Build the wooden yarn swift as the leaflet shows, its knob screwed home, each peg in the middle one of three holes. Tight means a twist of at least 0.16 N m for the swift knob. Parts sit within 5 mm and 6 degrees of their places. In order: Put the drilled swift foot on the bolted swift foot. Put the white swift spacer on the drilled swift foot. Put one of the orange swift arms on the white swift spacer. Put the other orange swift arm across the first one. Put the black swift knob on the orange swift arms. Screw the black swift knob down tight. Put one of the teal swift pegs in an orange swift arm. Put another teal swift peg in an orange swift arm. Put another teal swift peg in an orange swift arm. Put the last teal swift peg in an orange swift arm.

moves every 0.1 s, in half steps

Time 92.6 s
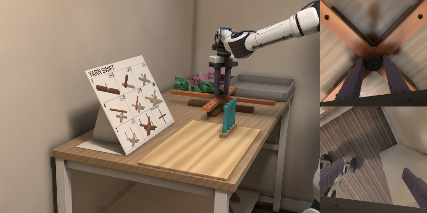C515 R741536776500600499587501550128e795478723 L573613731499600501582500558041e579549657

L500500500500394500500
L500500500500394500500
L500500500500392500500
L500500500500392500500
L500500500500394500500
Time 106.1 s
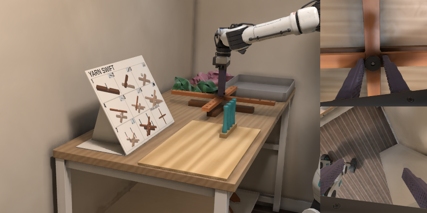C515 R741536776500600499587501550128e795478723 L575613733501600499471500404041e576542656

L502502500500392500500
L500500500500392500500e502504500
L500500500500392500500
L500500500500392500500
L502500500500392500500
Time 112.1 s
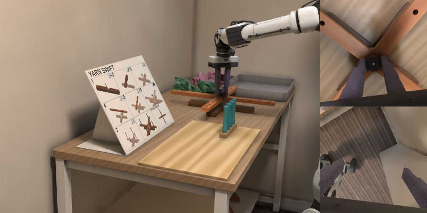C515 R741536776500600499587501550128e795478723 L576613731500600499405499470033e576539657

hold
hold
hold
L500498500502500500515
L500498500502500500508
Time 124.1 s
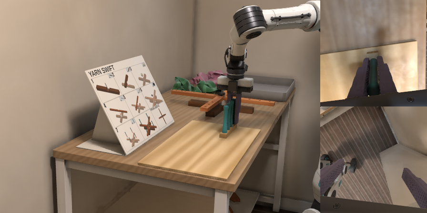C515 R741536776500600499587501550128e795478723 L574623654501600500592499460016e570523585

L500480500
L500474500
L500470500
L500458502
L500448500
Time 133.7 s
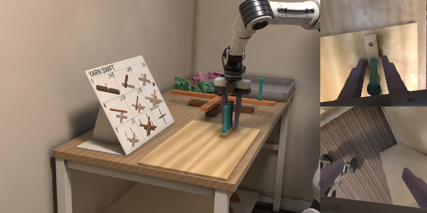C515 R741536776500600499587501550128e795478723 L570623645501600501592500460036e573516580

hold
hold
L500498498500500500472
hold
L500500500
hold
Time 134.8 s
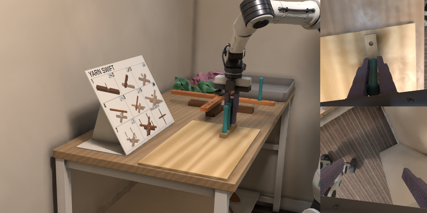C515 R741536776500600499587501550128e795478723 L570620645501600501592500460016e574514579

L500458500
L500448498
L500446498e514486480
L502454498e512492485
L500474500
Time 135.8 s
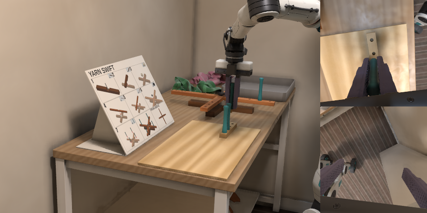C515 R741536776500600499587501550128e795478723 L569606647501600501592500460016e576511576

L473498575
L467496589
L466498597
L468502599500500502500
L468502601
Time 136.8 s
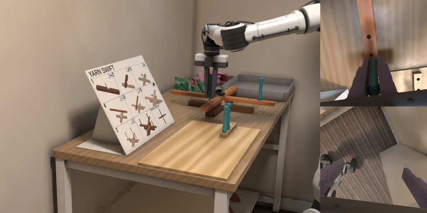C515 R741536776500600499587501550128e795478723 L555607691501600500592499460016e565538616

L497510508
L500506504
L500504504
L500504502
hold
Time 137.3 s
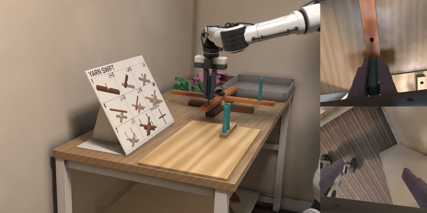C515 R741536776500600499587501550128e795478723 L554609693500600501592500460016e565539617

hold
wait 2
L502502502
L504504502
L502508502
L500510500
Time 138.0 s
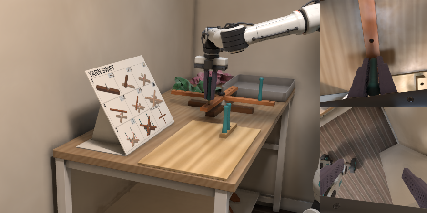C515 R741536776500600499587501550128e795478723 L554609693500600501592500460016e566539618

L500510500
L502508500
L502506500
L502506500
L502508500
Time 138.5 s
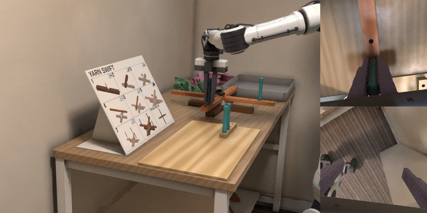C515 R741536776500600499587501550128e795478723 L555612693500600501592500460016e566540618

L502508500
L500506500
L500506500
L500506502
hold
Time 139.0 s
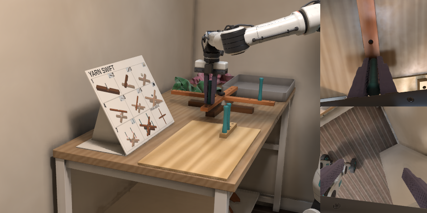C515 R741536776500600499587501550128e795478723 L555614693500600500592500460016e566540618

hold
hold
L500500500500500500517
hold
hold
hold
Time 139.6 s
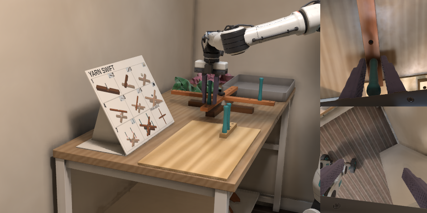C515 R741536776500600499587501550128e795478723 L555614693500600500592500460033e566540618

L498494496
L495484489
L487476474
L475476453
L474476430500500498504
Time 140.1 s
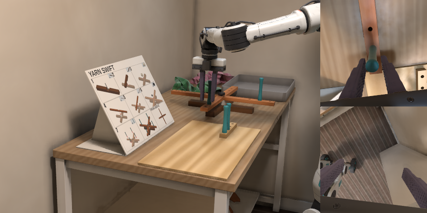C515 R741536776500600499587501550128e795478723 L551609686500600501592500460033e565537612

L480474415
L495472407
L511468405
L525466406
L535468407
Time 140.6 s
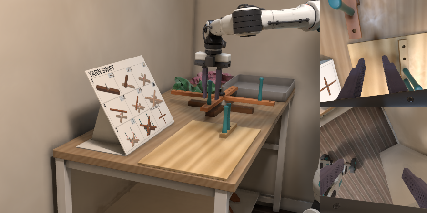C515 R741536776500600499587501550128e795478723 L553600660500600501591500460037e569523588

L541470408
L547470409e552428421
L546476419
L538484432500500498503
L526496449
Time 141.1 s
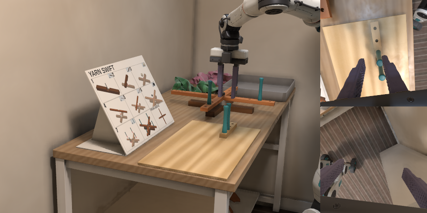C515 R741536776500600499587501550128e795478723 L564594638500600501592500460037e583504569

L514508469
L506512487
L503506494498500500497
hold
hold
hold
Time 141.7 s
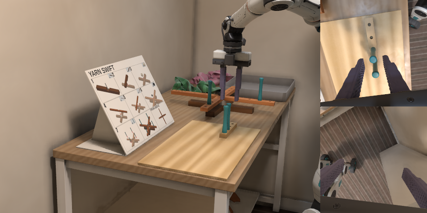C515 R741536776500600499587501550128e795478723 L566596635501600500592499460040e585501567

L500500502500500500506
hold
hold
hold
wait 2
L498518500
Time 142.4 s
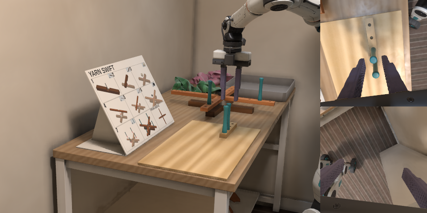C515 R741536776500600499587501550128e795478723 L566596636501600500592499460036e585501567

L498538500
L500550500
L500556498
L500560498
L502562498
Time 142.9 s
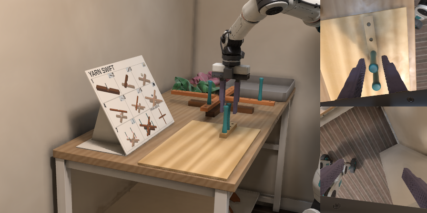C515 R741536776500600499587501550128e795478723 L566609635501600500592499460036e581505571

L500558500
L500552500
L500542500
L500528500
L500514498
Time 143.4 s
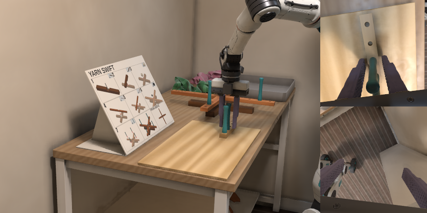C515 R741536776500600499587501550128e795478723 L566622635501600500592499460036e577510575

L500504500
hold
L500500500500500500472
L500500500
hold
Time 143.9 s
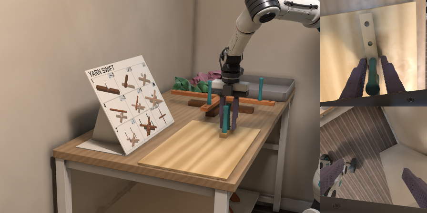C515 R741536776500600499587501550128e795478723 L566623635501600500592499460032e577510575

hold
hold
hold
L500498500
L500488500
L500478500
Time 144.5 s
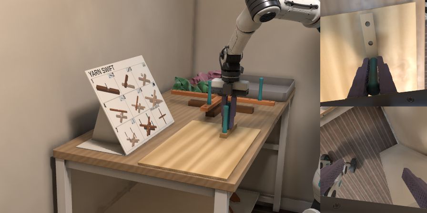C515 R741536776500600499587501550128e795478723 L566621635501600500592499460016e577509575

L498472500
L498466500
L500454500
L500438500e521482478
L500424502e525480475
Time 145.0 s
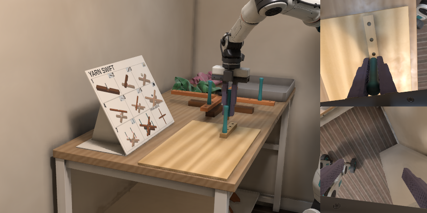C515 R741536776500600499587501550128e795478723 L565610635501600500592500460016e581505571

L500420500e527480473
L500430500
L500444502
L500470502
hold
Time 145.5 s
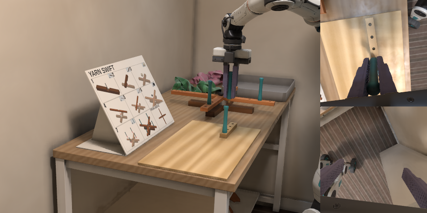C515 R741536776500600499587501550128e795478723 L565593635501600500592500460016e586501566

hold
L500500500
B501500499
B510500494
B525500486
B537499479
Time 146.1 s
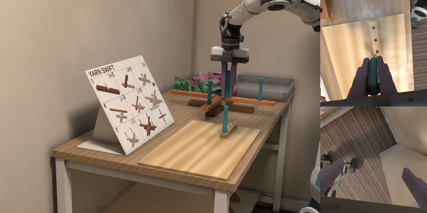C515 R742536778499600499588501548128e794478725 L563593642501600501591500458016e582501572

B540499477
B533500482
B517500491
hold
hold
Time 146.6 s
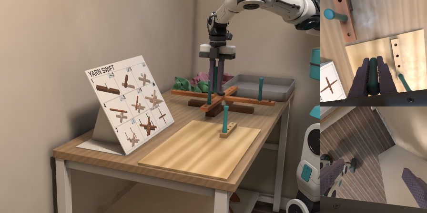C515 R742537789500600499590501543128e792478732 L557594662501600500588499453016e572501591

hold
hold
hold
hold
L487502523
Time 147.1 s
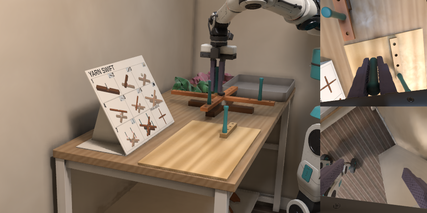C515 R742536789500600499590501543128e792478732 L557593661501600500588499453016e572501590

L474506549
L462510570500498500500
L454510581
L451512589500498502500
L453512593500496502500
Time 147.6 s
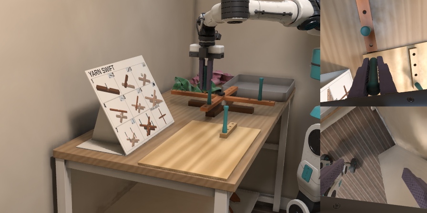C515 R742536789500600499590501543128e792478732 L547596680502600500589499454016e560516606

L453512593
L455514593502498502500
L460516596502498502500
L464516598e490542600
L470516599502498504500
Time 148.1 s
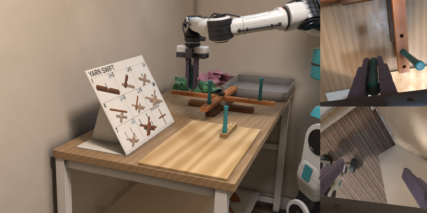C515 R742536789500600499590501543128e792478732 L536600706502600500590498456016e554533632

L476512600502498504500
L484512603502498502500
L492512606502498502500
L498512606
L502512603502498504500
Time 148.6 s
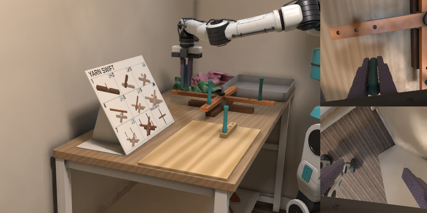C515 R742536789500600499590501543128e792478732 L533604734502600500591498458016e559538663

L503514591
L501514575502498504500
L499514546
L497512522
L495510509
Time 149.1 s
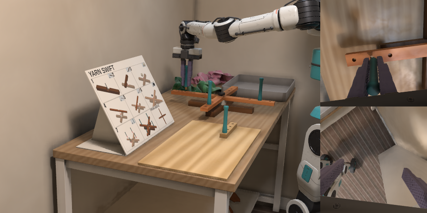C515 R742536789500600499590501543128e792478732 L534608750501600500591500460016e568537682

L497508506
L500504504
L502502504
hold
hold
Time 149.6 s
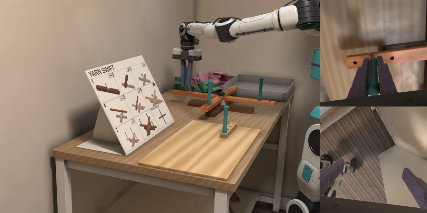C515 R742536789500600499590501543128e792478732 L534609752500600501591500459016e570537683

hold
L496500498
L495502493
L495504493
L498506498
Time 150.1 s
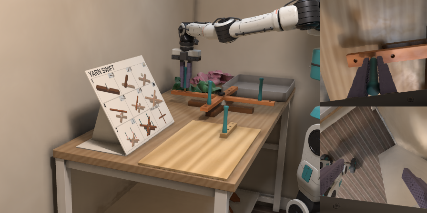C515 R742536789500600499590501543128e792478732 L533609750500600501591500460016e569537683

L500508500
L502508500
L502506500
L500506500
L500506500
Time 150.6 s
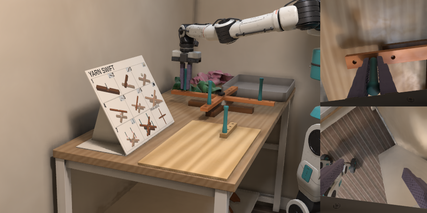C515 R742536789500600499590501543128e792478732 L533611750500600501591500460016e569538683

L500506502
L500506502
L500506500
L500506500
L498506502
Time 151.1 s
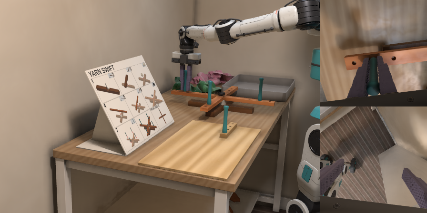C515 R742536789500600499590501543128e792478732 L533613751500600501591500459016e570539683

L500504502
hold
L502500502
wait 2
L500500500
hold
L500500500500500498517
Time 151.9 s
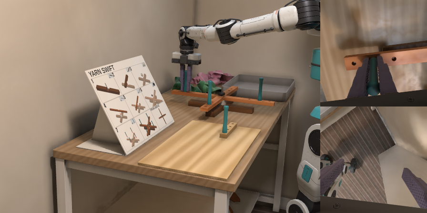C515 R742536789500600499590501543128e792478732 L533613751500600501591500459016e571539684

hold
hold
hold
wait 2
L496496496
L493486487
